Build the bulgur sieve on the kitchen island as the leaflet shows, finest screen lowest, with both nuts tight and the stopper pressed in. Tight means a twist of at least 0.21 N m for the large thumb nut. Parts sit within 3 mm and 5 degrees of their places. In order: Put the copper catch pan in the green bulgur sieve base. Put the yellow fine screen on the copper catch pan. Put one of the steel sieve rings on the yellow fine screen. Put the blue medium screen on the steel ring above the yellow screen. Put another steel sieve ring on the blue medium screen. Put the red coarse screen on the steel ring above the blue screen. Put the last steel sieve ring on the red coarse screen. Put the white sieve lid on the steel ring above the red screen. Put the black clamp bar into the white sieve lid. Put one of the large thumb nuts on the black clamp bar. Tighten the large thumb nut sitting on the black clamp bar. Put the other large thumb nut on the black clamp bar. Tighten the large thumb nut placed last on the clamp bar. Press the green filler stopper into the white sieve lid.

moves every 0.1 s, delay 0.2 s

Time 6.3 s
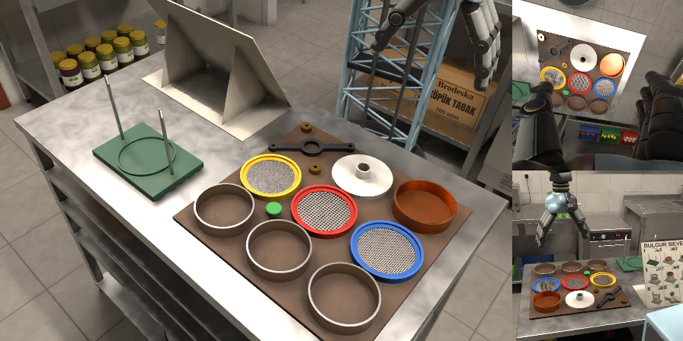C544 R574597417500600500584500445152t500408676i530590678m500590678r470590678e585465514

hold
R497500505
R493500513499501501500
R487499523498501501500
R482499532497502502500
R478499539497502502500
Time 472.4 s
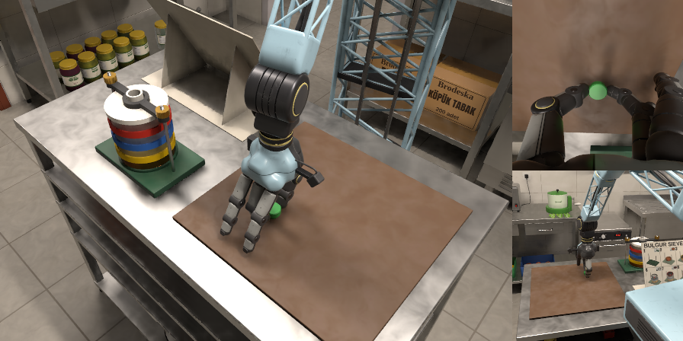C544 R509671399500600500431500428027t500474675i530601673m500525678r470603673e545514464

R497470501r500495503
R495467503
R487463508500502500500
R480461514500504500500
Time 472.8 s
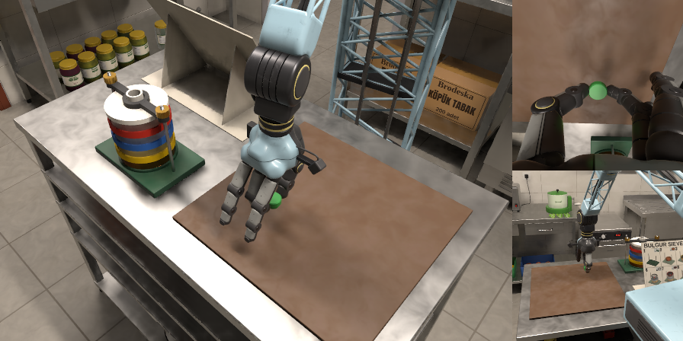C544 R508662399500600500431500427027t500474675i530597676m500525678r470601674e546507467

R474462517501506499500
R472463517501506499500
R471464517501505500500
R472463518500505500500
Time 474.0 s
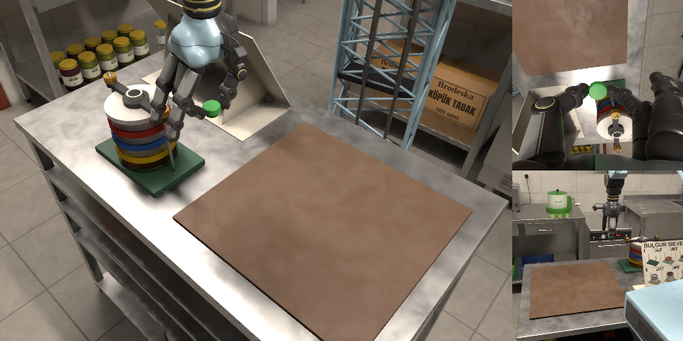C544 R478619419501600500419501442027t500474675i530597676m500525678r470599675e540484490

R459498527500504500500
R457501528500504500500
R458502528500505500500
R458501526500505500500
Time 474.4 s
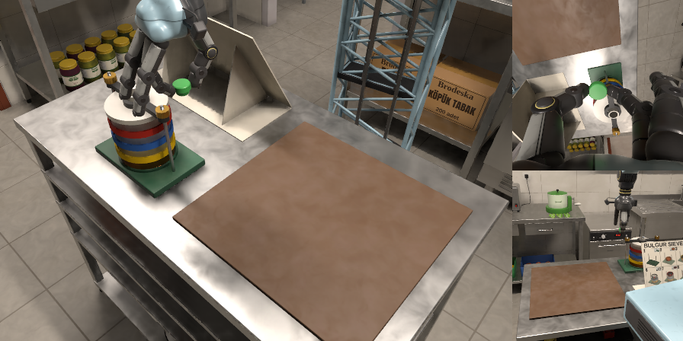C544 R463615428501600500415500447027t500474675i530597676m500525678r470599675e534483495

R460501524500504501500
R463501523500504501500
R470503520500503500500
R477507516500503500500
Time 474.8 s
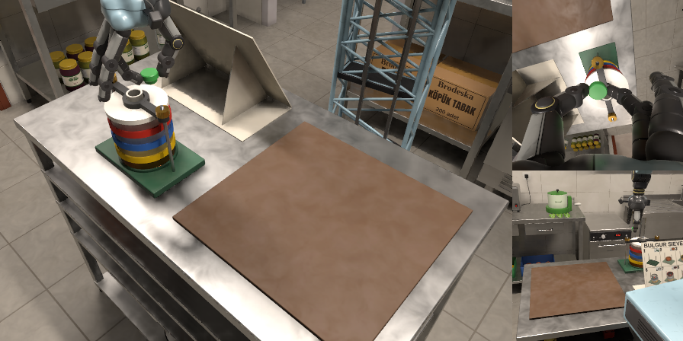C544 R447615439501600500412500452027t500474675i530597676m500525678r470599675e525486499

R486513509
R493517504
R498517501
R499515501
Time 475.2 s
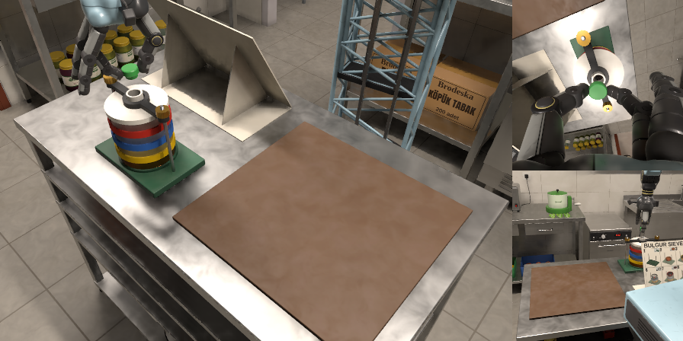C544 R437618445501600500410500456027t500474675i530597676m500525678r470599675e519490500

R500510500
R501506500
R501503500
hold
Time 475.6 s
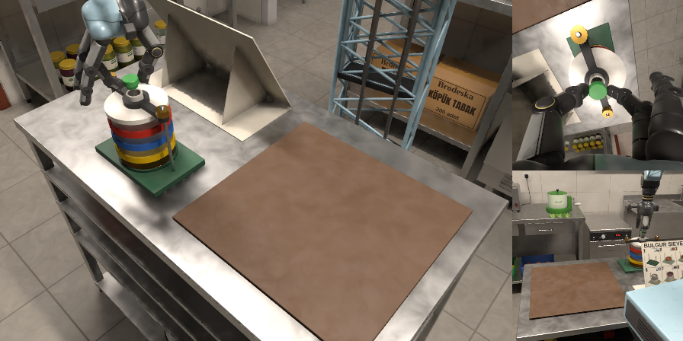C544 R436624446500600500410500456027t500474675i530597676m500525678r470599675e517493499

hold
hold
R501500500
R501502500
hold
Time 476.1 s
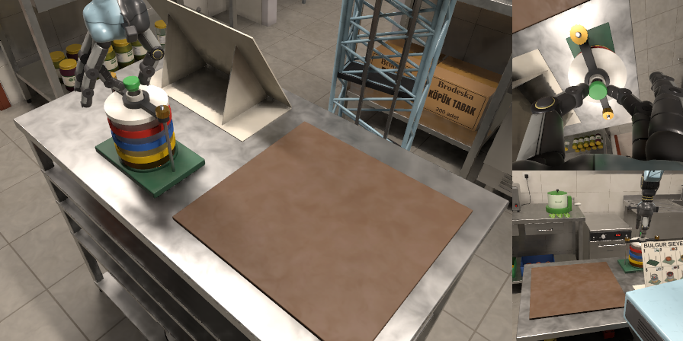C544 R436625446500600500410500456027t500474675i530597676m500525678r470599675e517493499

R500503500
R500502500
R501503500
R501502500
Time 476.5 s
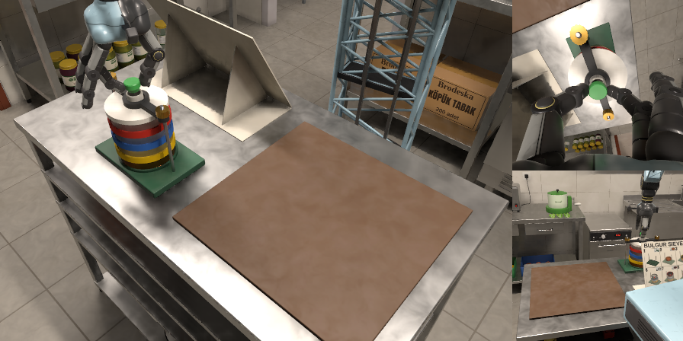C544 R436626446500600500410500456027t500474675i530597676m500525678r470599675e517493499

R501502500
R501502500
hold
R500501500
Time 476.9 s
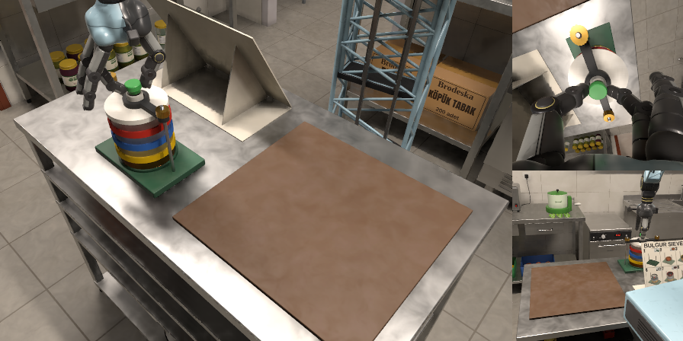C544 R437627446500600500410500456027t500474675i530597676m500525678r470599675e517493499

R500501500
hold
R500501500
R500502500
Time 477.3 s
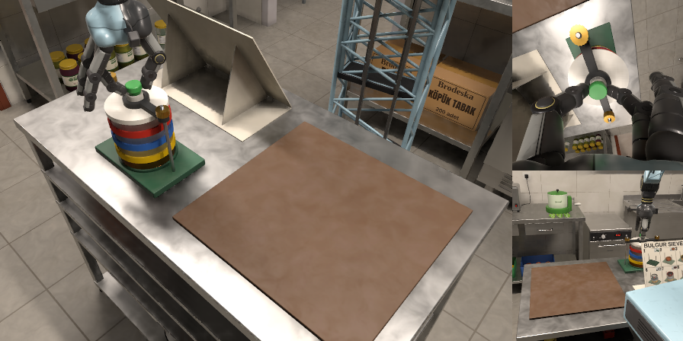C544 R437627446500600500410500456027t500474675i530597676m500525678r470599675e517494499

hold
R500502500
R501503500
hold
R500500500
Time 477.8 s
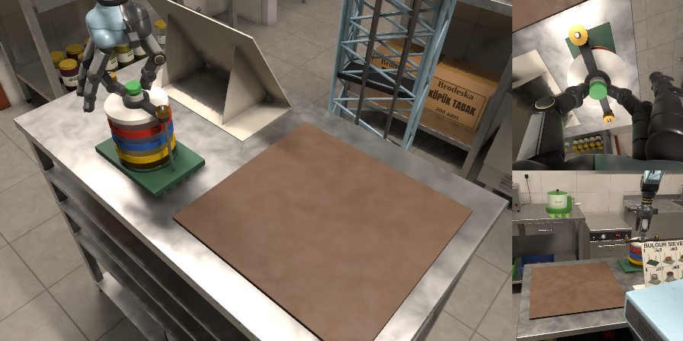C544 R437628445500600500410500456027t500474675i530597676m500525678r470599675e517494498

R501497500t500510497i500499500
hold
hold
Ri500499500
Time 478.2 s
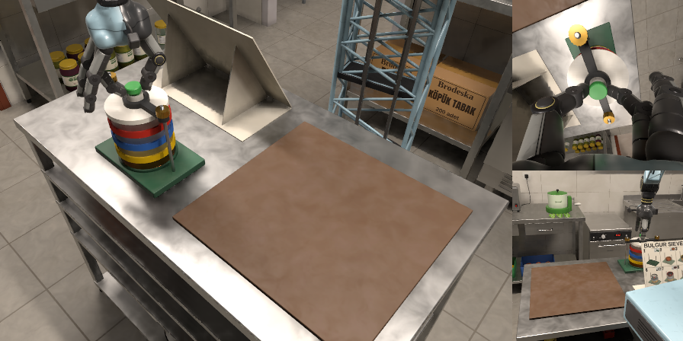C544 R437628445500600499410500456027t500474675i530596676m500525678r470599675e517494498

hold
Rt500512496m500479492r500501499
R501503500t500520493i500502499m500468486
R500506500t500523491i500501500m500463482
R500508500r500498501
R500508500i500499500m500463482r500497501
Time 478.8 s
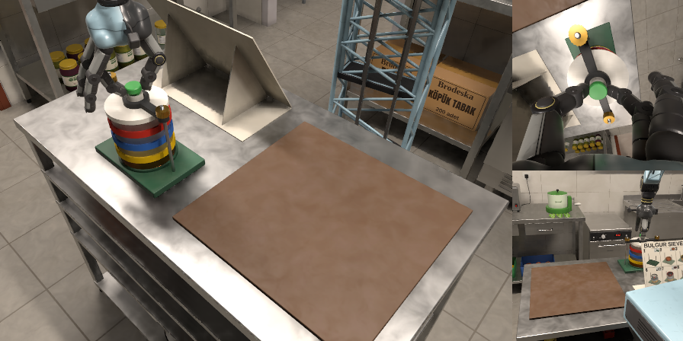C544 R437628445500600499410500456027t500475675i530595676m500525678r470599675e517494498

R501508500
Rt500523491i500499500m500464483r500497501
hold
hold
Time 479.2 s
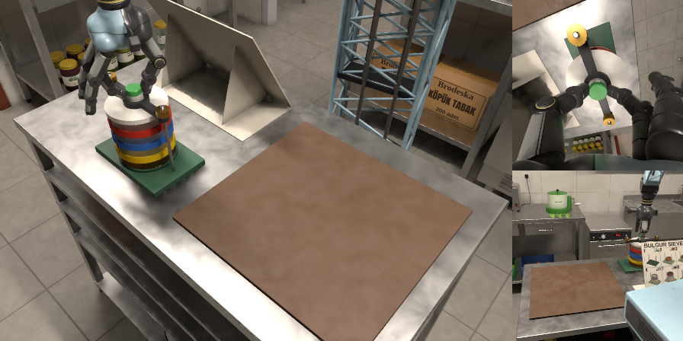C544 R437629445500600499410500456026t500475675i530595676m500524677r470597676e516495498

R501508500
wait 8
R500504500
R501506500
hold
R501505501
R500504500
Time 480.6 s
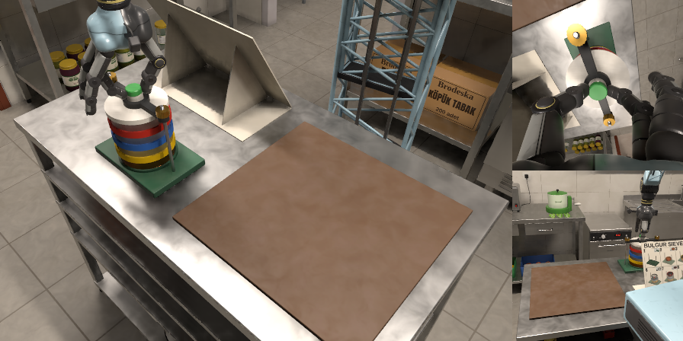C544 R437629445500600499410500456026t500475675i530595676m500524677r470595676e516495498

hold
R500503500
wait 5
R500502500
R501501500
R501500500
hold
hold
hold
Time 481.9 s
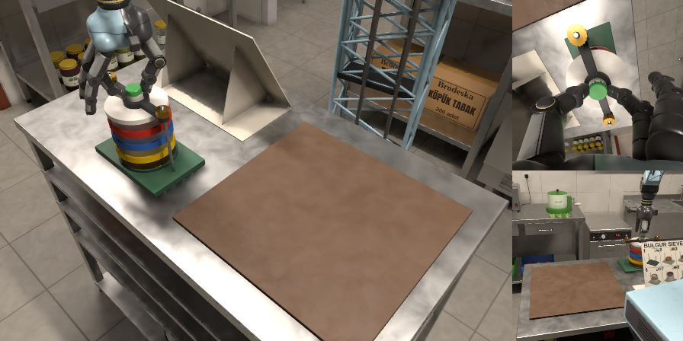C544 R437629445500600500410500456026t500475675i530595676m500524677r470595676e517495498

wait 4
R500499500
hold
hold
Rt500522491i500499501m500467486r500498501
Rt500518493m500473489
Rt500513496i500497501m500480494r500497501
Rt500510497i500498501m500483495
R500499500r500499500
Ri500501500r500501500
hold
hold
R500498500
R501497500
Rt500512496i500501499m500481493r500501499
Rt500515494m500477491
Rt500517493m500473489
Rt500520492m500470487
Rt500522491m500467485
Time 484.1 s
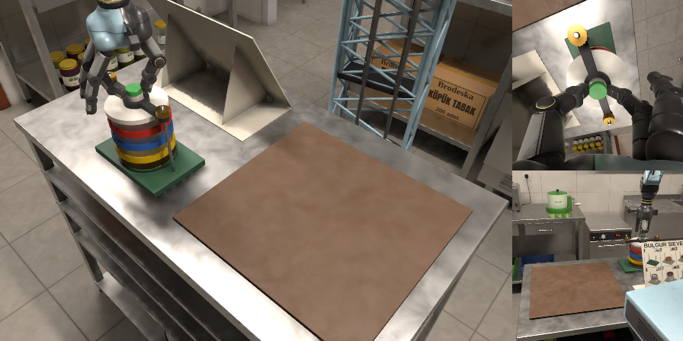C544 R437629445500600500410500456027t500475676i530594676m500525678r470594676e517495498

Rt500524490m500463483
hold
hold
R501499500m500464483
hold
hold
hold
R500500500
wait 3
Rt500517494m500474490
Rt500505499m500492498
Rt500499500m500500501
Rm500501500
Rt500499499
Rm500500499
Rt500497500m500503500
Rt500492500i500511494m500507500r500511494
Ri500520489m500507500r500520489
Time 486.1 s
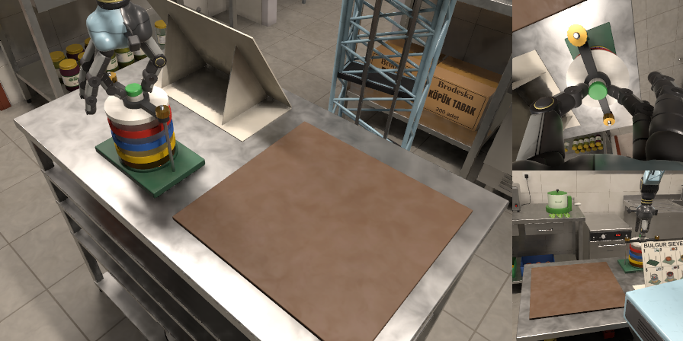C544 R437629445500600500410500456031t500472675i530594676m500527678r470595676e517495498

Rt500495500m500504500
Ri500514491m500501500r500514491
Ri500512491r500512491
Ri500510492r500510492
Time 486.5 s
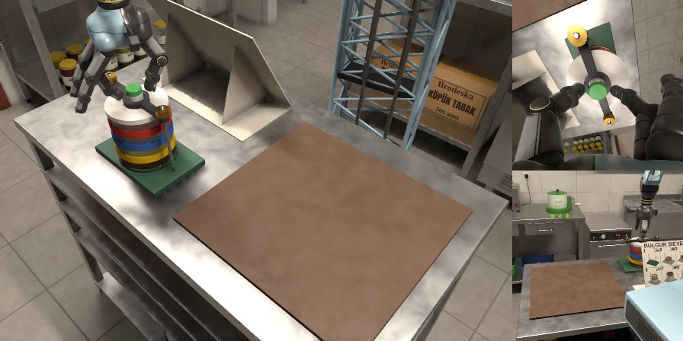C544 R437629445500600500410500456044t500466676i530613666m500533678r470613666e517495498

hold
Ri500503497r500503497
hold
Ri500501499r500501499
